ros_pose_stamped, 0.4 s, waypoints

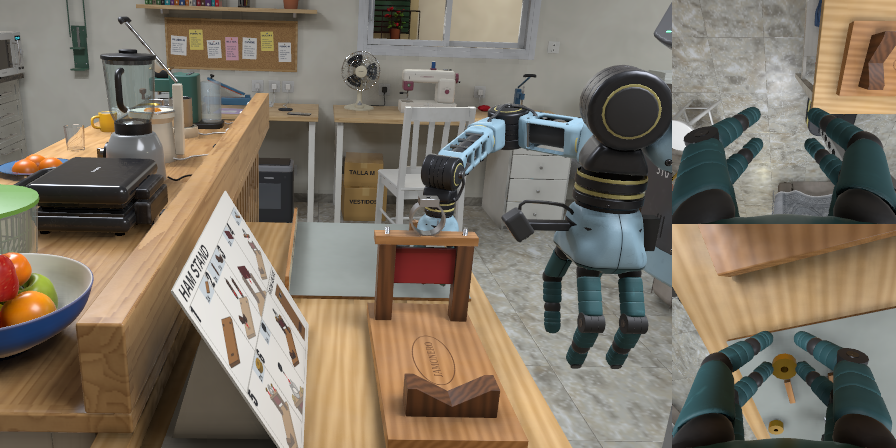R 431 -209 55, 0 0 -100, 98 -18 0, 20, tips 19 -18 131, 19 18 131, -19 20 132, -19 -20 131. L 401 468 281, 0 0 -100, 2 -100 0, 46, tips 19 31 131, 19 -31 131, -19 -31 131, -19 31 131. Base. Camera 646 1018 573, -1 -95 -32, -100 0 3
right_pose: {position: {x: 0.4312, y: -0.2094, z: 0.0547}, orientation: {x: -0.767, y: -0.642, z: 0.002, w: 0.001}}
right_gripper: {position: 0.0199}
right_thumb: {thumb_x: 0.0190, thumb_y: -0.0183, thumb_z: 0.1312}
right_index: {index_x: 0.0186, index_y: 0.0178, index_z: 0.1311}
right_middle: {middle_x: -0.0186, middle_y: 0.0202, middle_z: 0.1317}
right_ring: {ring_x: -0.0186, ring_y: -0.0195, ring_z: 0.1313}
left_pose: {position: {x: 0.4008, y: 0.4680, z: 0.2812}, orientation: {x: 1.000, y: 0.010, z: 0.002, w: 0.001}}
left_gripper: {position: 0.0459}
left_thumb: {thumb_x: 0.0186, thumb_y: 0.0310, thumb_z: 0.1308}
left_index: {index_x: 0.0186, index_y: -0.0311, index_z: 0.1313}
left_middle: {middle_x: -0.0186, middle_y: -0.0310, middle_z: 0.1309}
left_ring: {ring_x: -0.0186, ring_y: 0.0308, ring_z: 0.1309}
base: {forward: 0.0000, left: 0.0000, turn_left: 0.000}

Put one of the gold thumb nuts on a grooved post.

right_pose: {position: {x: 0.4309, y: -0.2097, z: 0.0669}, orientation: {x: -0.766, y: -0.642, z: 0.003, w: 0.001}}
right_gripper: {position: 0.0196}
right_index: {index_x: 0.0186, index_y: 0.0177, index_z: 0.1311}
right_middle: {middle_x: -0.0186, middle_y: 0.0102, middle_z: 0.1287}
right_ring: {ring_x: -0.0186, ring_y: -0.0095, ring_z: 0.1283}
left_pose: {position: {x: 0.4007, y: 0.4681, z: 0.2812}, orientation: {x: 1.000, y: 0.010, z: 0.002, w: 0.001}}
left_gripper: {position: 0.0458}
left_thumb: {thumb_x: 0.0186, thumb_y: 0.0311, thumb_z: 0.1307}
left_index: {index_x: 0.0186, index_y: -0.0312, index_z: 0.1312}
left_middle: {middle_x: -0.0186, middle_y: -0.0312, middle_z: 0.1308}
base: {forward: -0.0001, left: 0.0000, turn_left: 0.000}
